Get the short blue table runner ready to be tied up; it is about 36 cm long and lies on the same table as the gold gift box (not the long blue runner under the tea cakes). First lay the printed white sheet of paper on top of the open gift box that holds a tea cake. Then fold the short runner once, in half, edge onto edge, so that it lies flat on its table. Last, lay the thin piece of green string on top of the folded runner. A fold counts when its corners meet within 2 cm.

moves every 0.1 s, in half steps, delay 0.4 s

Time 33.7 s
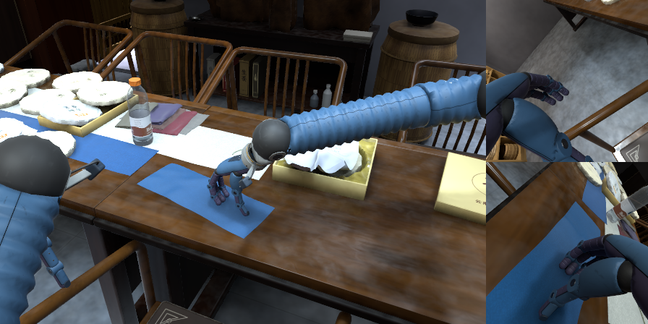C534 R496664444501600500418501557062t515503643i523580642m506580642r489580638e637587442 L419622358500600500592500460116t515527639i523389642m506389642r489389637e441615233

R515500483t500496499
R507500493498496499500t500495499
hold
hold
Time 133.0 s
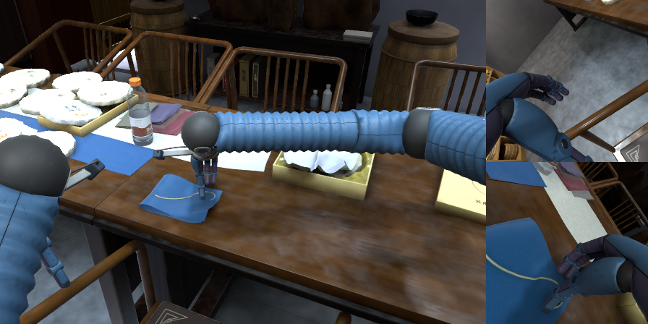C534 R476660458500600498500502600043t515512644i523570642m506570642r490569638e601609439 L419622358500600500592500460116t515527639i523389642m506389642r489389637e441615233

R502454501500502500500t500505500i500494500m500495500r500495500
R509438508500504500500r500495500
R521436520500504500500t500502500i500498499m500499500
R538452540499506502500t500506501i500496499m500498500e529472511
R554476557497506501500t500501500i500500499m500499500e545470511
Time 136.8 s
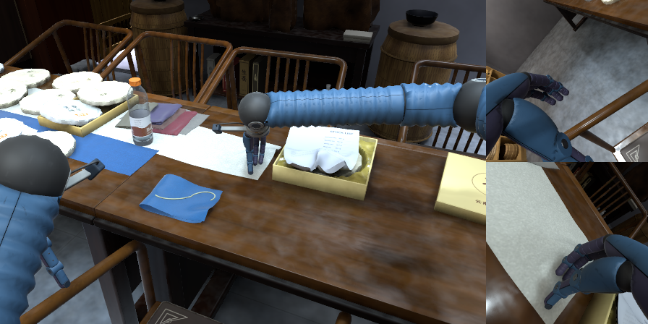C534 R508663489499600495511505599032t515518644i523565642m506565642r489566638e628594442 L419622358500600500592500460116t515527639i523389642m506389642r489389637e441615233

R489394498503484499500
R485398498503484499500
R483400497503484499500r500501500
R484416495502486501500
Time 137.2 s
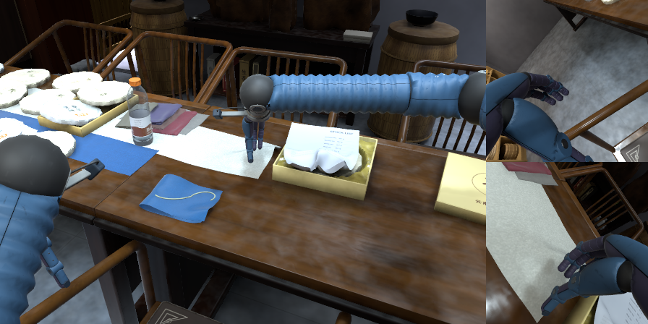C534 R508649488500600497502503600053t515508644i523575642m506575642r489576638e630589443 L419622358500600500592500460116t515527639i523389642m506389642r489389637e441615233

R486436496502490501500e486494503
R492464497e489496503
hold
hold
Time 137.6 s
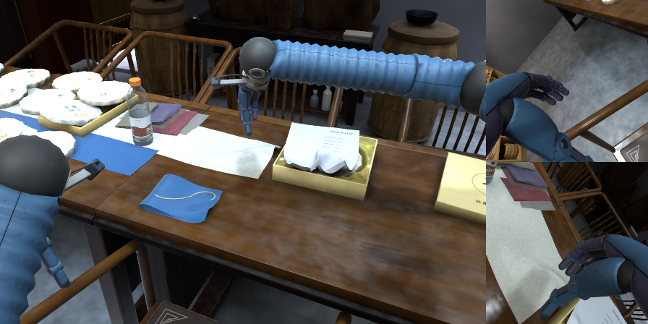C534 R505628488501600499490501599059t515504643i523578642m506578642r489579638e629585444 L419622358500600500592500460116t515527639i523389642m506389642r489389637e441615233

hold
hold
hold
hold
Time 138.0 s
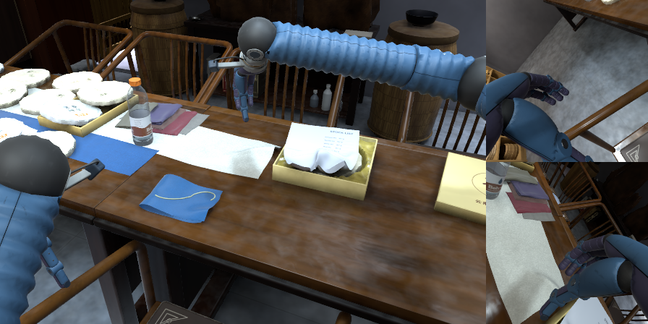C534 R503620488500600499486501599059t515504643i523578642m506578642r489580638e628584444 L419622358500600500592500460116t515527639i523389642m506389642r489389637e441616233

hold
hold
hold
hold
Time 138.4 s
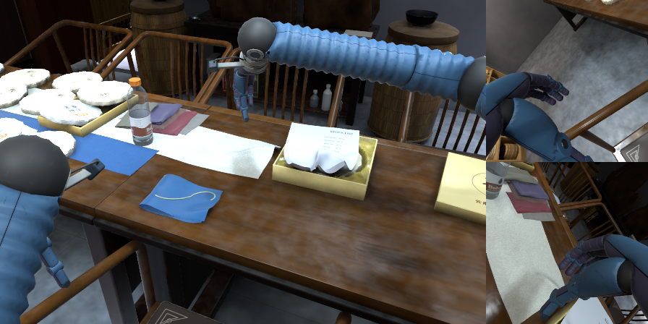C534 R503620488500600499486501599059t515504643i523578642m506578642r489580638e628583444 L419622358500600500592500460116t515527639i523389642m506389642r489389637e441615233

hold
hold
hold
hold
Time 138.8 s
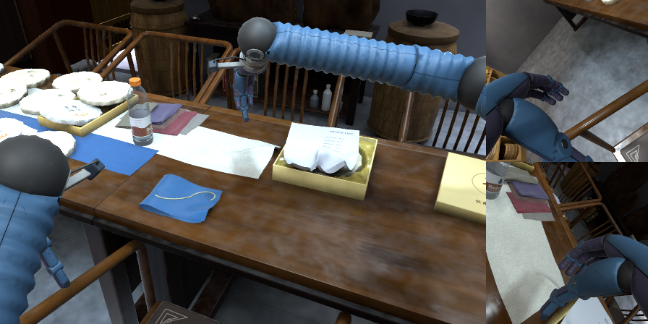C534 R502620488500600499486501599059t515504643i523578642m506578642r489580638e628583444 L419622358500600500592500460116t515527639i523389642m506389642r489389637e441615233

done
